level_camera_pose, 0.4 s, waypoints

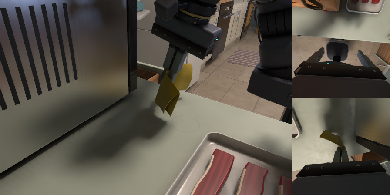R 50 176 402, -22 96 15, -79 -27 55, 3. L 348 76 317, 0 100 0, -83 0 57, 110. Camera 1130, 1 49 87, 100 -2 0
R513544351478596515421473555003 L587519329500600500417500557110

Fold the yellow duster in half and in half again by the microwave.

R519551346459587528429450550006 L587519329500600500418500557110
